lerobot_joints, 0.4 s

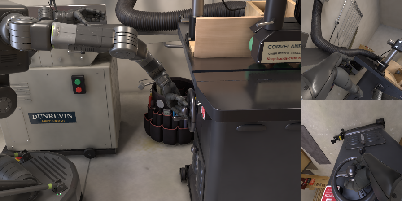R joints 93 43 -126 66 55 -73 -34, 529 -553 648, -9 -99 -11, 20 9 -97, 32, tips 15 14 124, 15 79 126, 6 43 74, -10 40 66, -21 39 60. L joints 43 13 -44 133 -2 -68 99, 484 -63 944, 38 -87 -32, -92 -32 -22, 96, tips 15 12 123, 21 -106 124, 4 -106 125, -13 -107 122, -28 -104 102. Torso joints 155. Camera -405 -1277 1368, 62 61 -50, 69 -72 -2
{"right_j1.pos": 93.3, "right_j2.pos": 43.0, "right_j3.pos": -126.3, "right_j4.pos": 66.4, "right_j5.pos": 55.3, "right_j6.pos": -73.5, "right_j7.pos": -33.5, "right_grip.pos": 33, "right_thumb_x.pos": 15.0, "right_thumb_y.pos": 14.0, "right_thumb_z.pos": 124.5, "right_index_x.pos": 15.2, "right_index_y.pos": 78.7, "right_index_z.pos": 125.5, "right_middle_x.pos": 6.3, "right_middle_y.pos": 43.5, "right_middle_z.pos": 73.7, "right_ring_x.pos": -9.9, "right_ring_y.pos": 40.2, "right_ring_z.pos": 65.8, "right_little_x.pos": -21.0, "right_little_y.pos": 38.6, "right_little_z.pos": 59.8, "left_j1.pos": 43.4, "left_j2.pos": 12.9, "left_j3.pos": -44.4, "left_j4.pos": 133.2, "left_j5.pos": -1.9, "left_j6.pos": -68.2, "left_j7.pos": 99.5, "left_grip.pos": 100, "left_thumb_x.pos": 15.0, "left_thumb_y.pos": 11.9, "left_thumb_z.pos": 123.1, "left_index_x.pos": 21.1, "left_index_y.pos": -105.6, "left_index_z.pos": 124.2, "left_middle_x.pos": 4.0, "left_middle_y.pos": -106.2, "left_middle_z.pos": 125.3, "left_ring_x.pos": -12.6, "left_ring_y.pos": -106.9, "left_ring_z.pos": 121.5, "left_little_x.pos": -28.1, "left_little_y.pos": -104.4, "left_little_z.pos": 102.2, "t1.pos": 154.5}

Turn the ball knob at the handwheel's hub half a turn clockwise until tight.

{"right_j1.pos": 91.8, "right_j2.pos": 43.7, "right_j3.pos": -124.1, "right_j4.pos": 66.4, "right_j5.pos": 53.2, "right_j6.pos": -73.7, "right_j7.pos": -33.2, "right_grip.pos": 26, "right_thumb_x.pos": 15.0, "right_thumb_y.pos": 20.1, "right_thumb_z.pos": 124.5, "right_index_x.pos": 15.1, "right_index_y.pos": 76.3, "right_index_z.pos": 125.6, "right_middle_x.pos": 6.1, "right_middle_y.pos": 43.8, "right_middle_z.pos": 74.0, "right_ring_x.pos": -10.0, "right_ring_y.pos": 40.4, "right_ring_z.pos": 65.8, "right_little_x.pos": -20.6, "right_little_y.pos": 38.5, "right_little_z.pos": 59.8, "left_j1.pos": 43.2, "left_j2.pos": 13.0, "left_j3.pos": -44.4, "left_j4.pos": 133.1, "left_j5.pos": -2.0, "left_j6.pos": -67.9, "left_j7.pos": 99.5, "left_grip.pos": 100, "left_thumb_x.pos": 15.0, "left_thumb_y.pos": 11.9, "left_thumb_z.pos": 123.1, "left_index_x.pos": 21.1, "left_index_y.pos": -105.6, "left_index_z.pos": 124.2, "left_middle_x.pos": 4.0, "left_middle_y.pos": -106.2, "left_middle_z.pos": 125.3, "left_ring_x.pos": -12.6, "left_ring_y.pos": -106.9, "left_ring_z.pos": 121.5, "left_little_x.pos": -28.2, "left_little_y.pos": -104.4, "left_little_z.pos": 102.2, "t1.pos": 155.7}
